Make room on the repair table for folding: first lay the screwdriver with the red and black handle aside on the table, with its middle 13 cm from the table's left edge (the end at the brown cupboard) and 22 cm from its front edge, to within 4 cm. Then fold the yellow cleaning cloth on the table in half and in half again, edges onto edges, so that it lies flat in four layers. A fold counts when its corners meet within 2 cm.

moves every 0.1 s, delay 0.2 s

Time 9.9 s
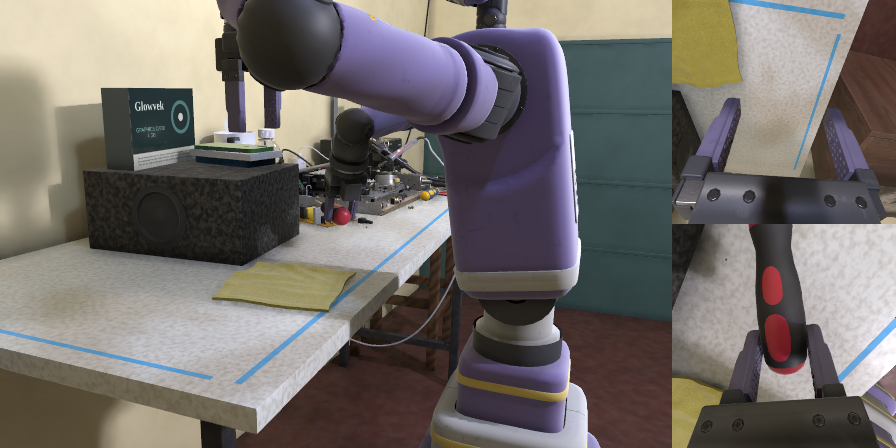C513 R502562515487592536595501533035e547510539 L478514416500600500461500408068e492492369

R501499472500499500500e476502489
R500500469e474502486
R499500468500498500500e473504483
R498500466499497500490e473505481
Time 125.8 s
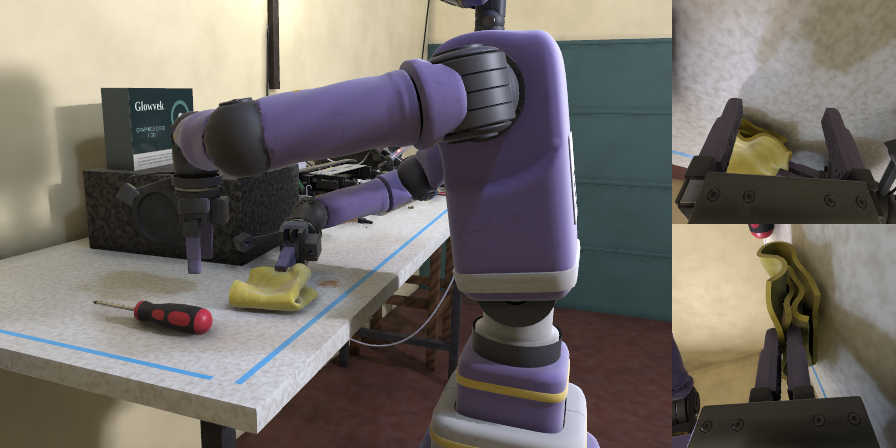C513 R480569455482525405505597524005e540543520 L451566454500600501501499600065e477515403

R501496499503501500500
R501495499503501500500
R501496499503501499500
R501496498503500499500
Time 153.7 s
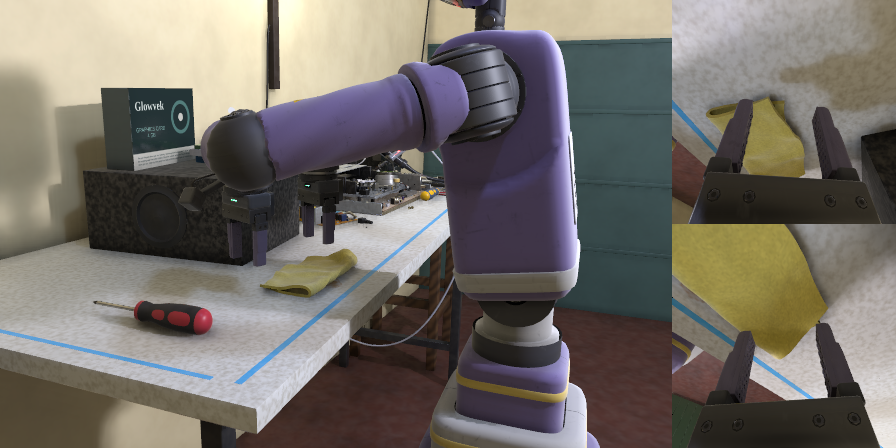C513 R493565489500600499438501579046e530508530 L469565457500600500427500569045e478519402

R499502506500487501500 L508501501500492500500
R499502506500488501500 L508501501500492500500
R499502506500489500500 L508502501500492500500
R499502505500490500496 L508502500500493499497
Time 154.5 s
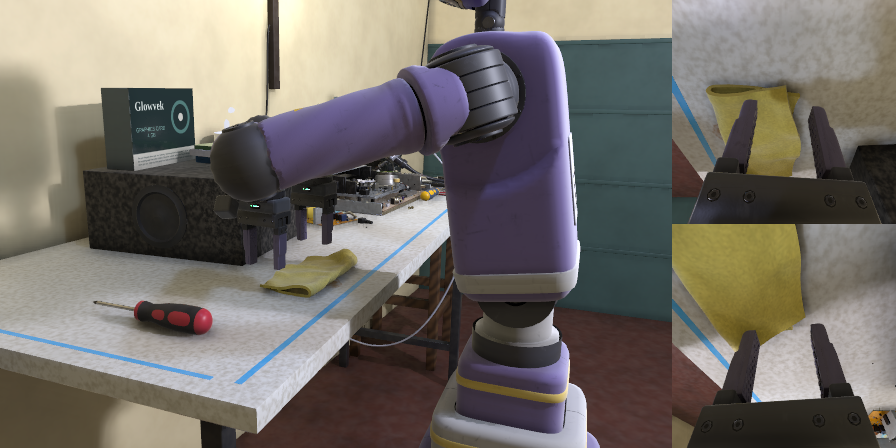C513 R491567494500600499416501554042e531508531 L475567458500600500413500550042e479521402

R501502502500494500500 L505502501500496500500
R501502502501495500500 L504501500500496500500
R501501502501495501503 L503501500500497500503
R500500501500496501500 L503500500500497500500
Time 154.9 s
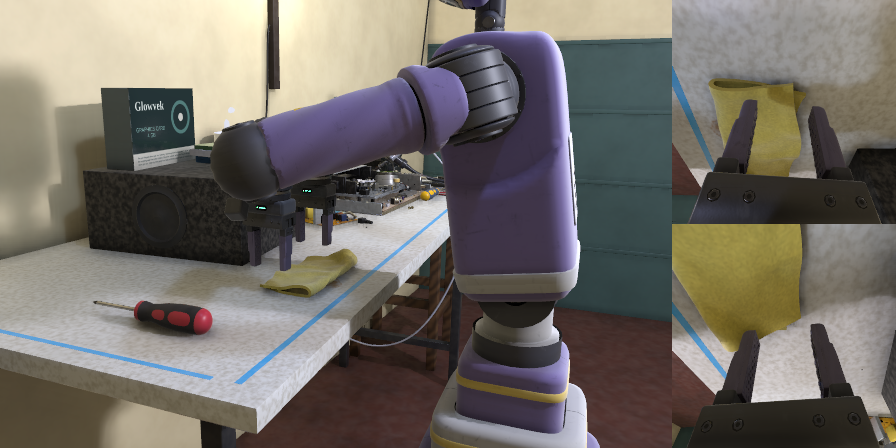C513 R491568495501600500411501546042e532508531 L476568458500600500410500544042e479521402

R500500501500498500500 L503500500
R501500500500499500495 L502500500500500500495
hold
L501499499
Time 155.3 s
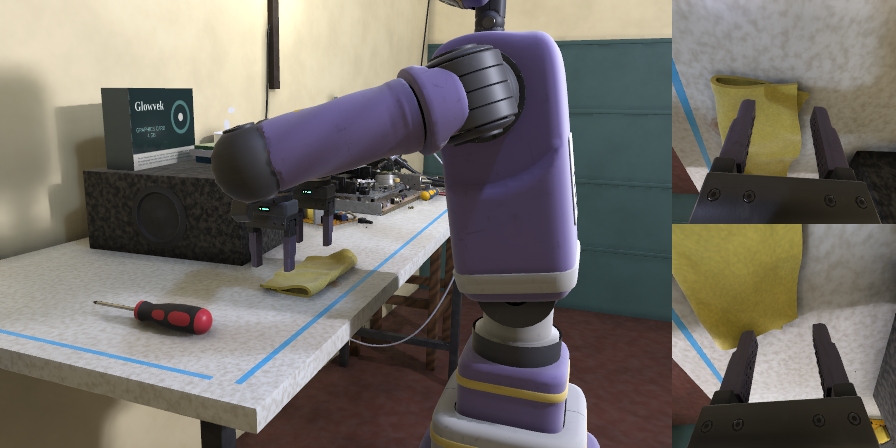C513 R491569496500600500409500542041e532508531 L477568459500600500409500542045e479522403

hold
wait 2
R500501499 L501500499500499501500
R500503499500499500500 L501502498
R500504499 L501503498500499500500
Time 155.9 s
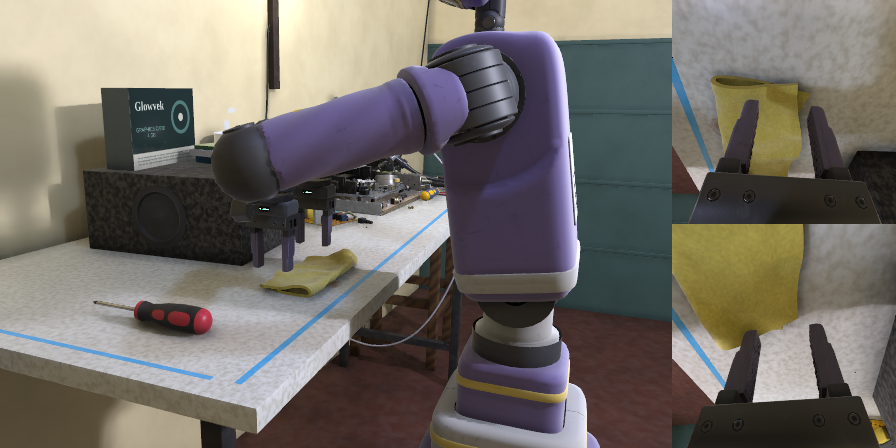C513 R491569495500600500409500542040e532508531 L477568459500600500409500542040e479522403

R500504498500499500500 L501504498500498500500
R500504498 L501504498
R500505499500499500500 L501504498500499500500
R500505499 L501504498
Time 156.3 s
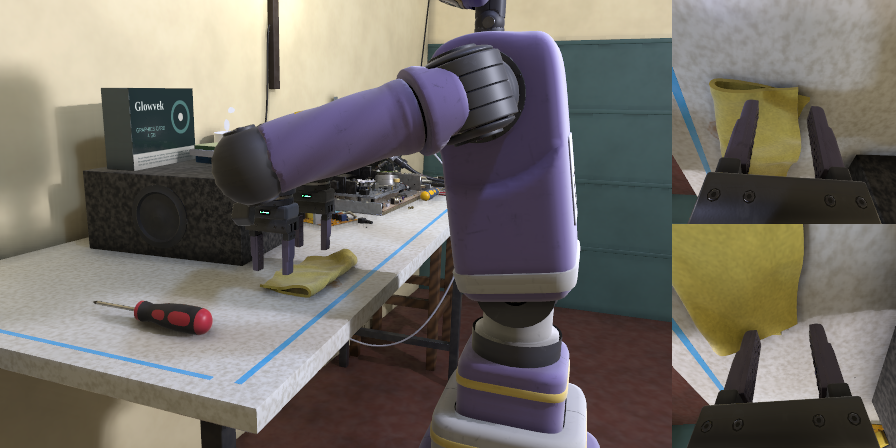C513 R490571495500600500409500541040e531510531 L477570458499600500408499540040e479523402

R500505499 L501505499
R501505500 L501505499501499500500
R501504500 L501504499
R501504499 L501504500
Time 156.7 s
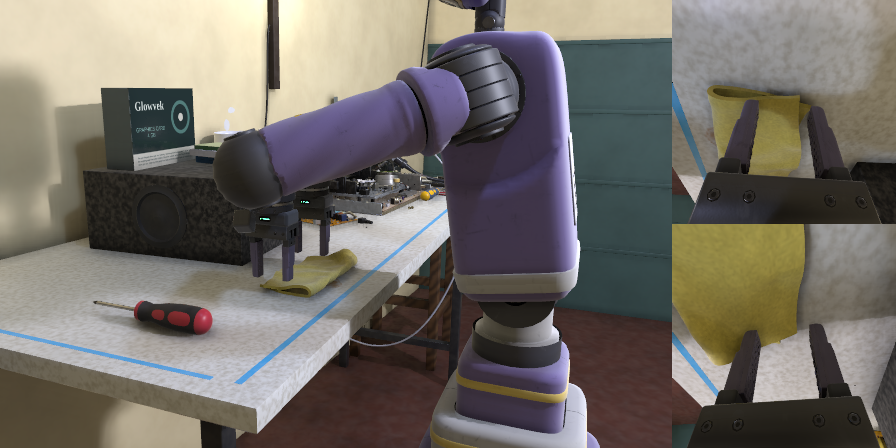C513 R490573495500600500408500540040e531511530 L477573458500600500408500539040e480524401

R501505499 L501504500
R501504500 L501503500
R501503500 L500502499
hold
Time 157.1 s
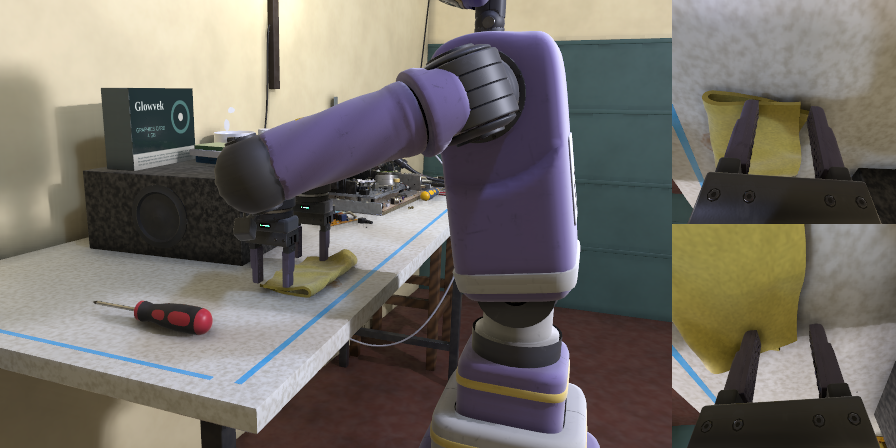C513 R490576495500600500408500540040e531512530 L477575458500600501408500539040e480525401

hold
L501499500
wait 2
L501500500
R501500499500499500496 L502501501500500500496
R502500499
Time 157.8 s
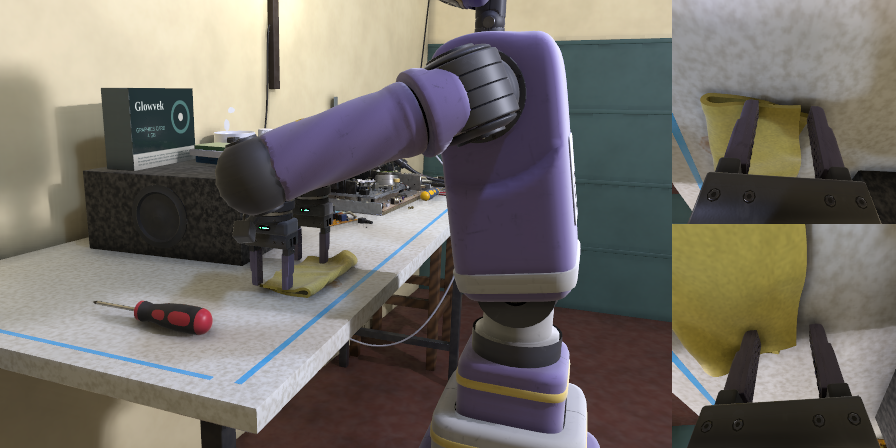C513 R490576495500600500408501540040e531512530 L477575458500600501408499539040e480525401

R503500499500500500494 L503500499500500500494
R503500499501501500496 L504499498
R503500499501500500494 L503499498500500500494
R503500499 L503500498
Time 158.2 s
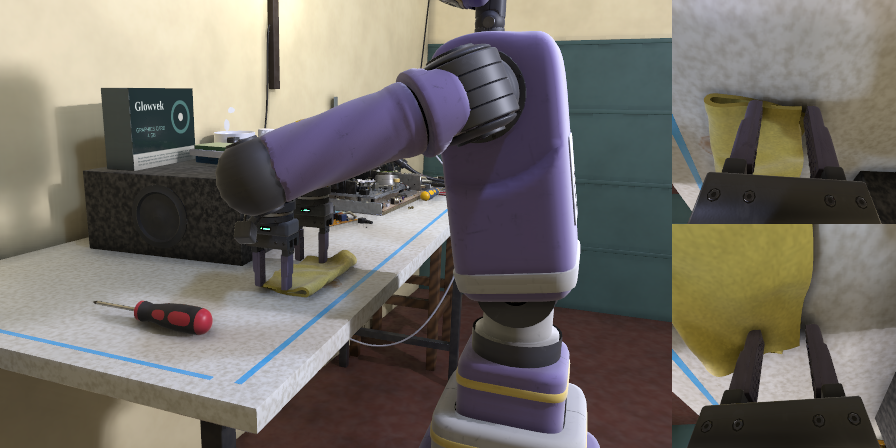C513 R490576495501600499408501539032e531512530 L477575458500600501408500539034e480525401

R504500499500500501494 L503500498500500500494
R504500498 L503500498
R503499498500500500497 L503500499500500501497
R504499499 L503500499
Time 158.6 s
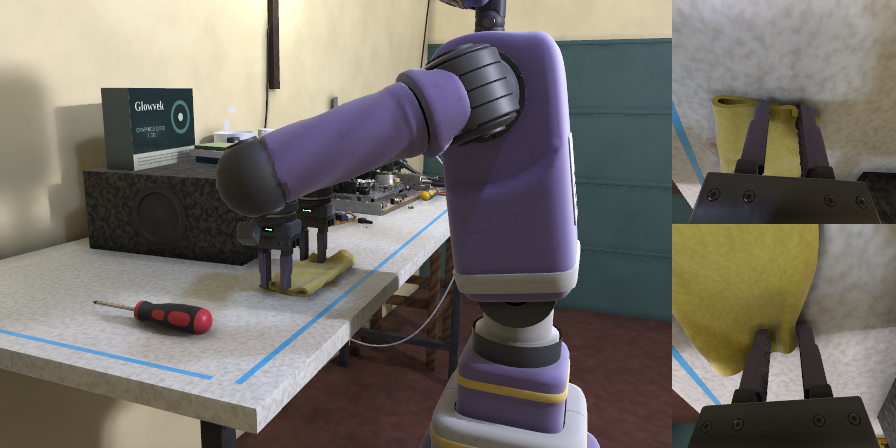C513 R491576494500600500408500539021e531512530 L478575457500600501408500539022e480525401

R504499499500500500496 L503500499500500500495
L503500499
R503499499500500500496 L503499499500500500496
L504499498
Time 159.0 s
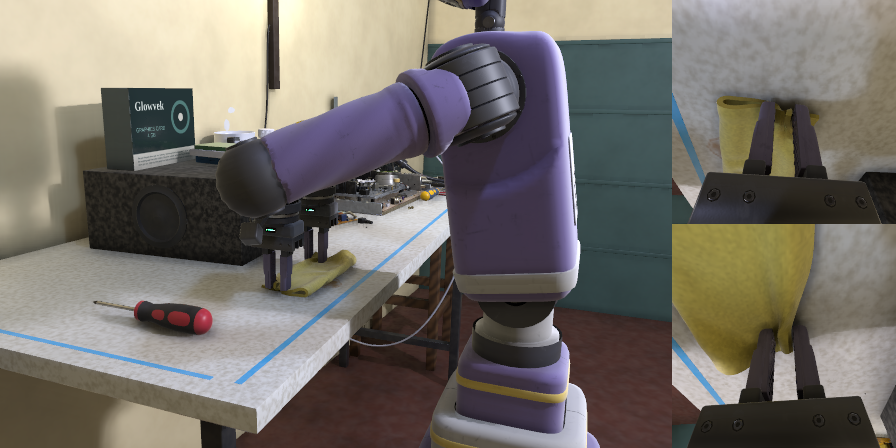C513 R492576494501600500408500539015e531512530 L479576457499600501408499539014e480526401

R503500499500500500497 L504499498500500500497
R504500498 L503500499
R504500498500500500497 L503500499500500500497
R503499499 L503499498
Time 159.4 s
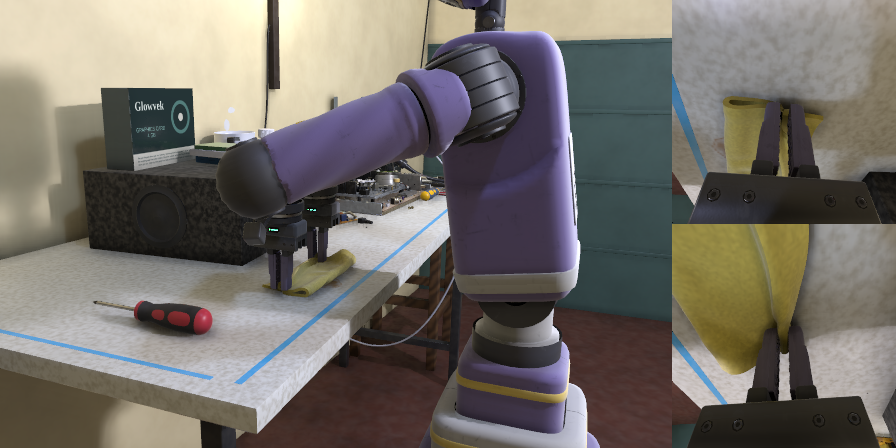C513 R493576494501600500408501539007e532512531 L480575456499600501408499539007e481526400

L503499498
R502500499 L502500499
hold
R501500500500500500509 L501500500500500500508
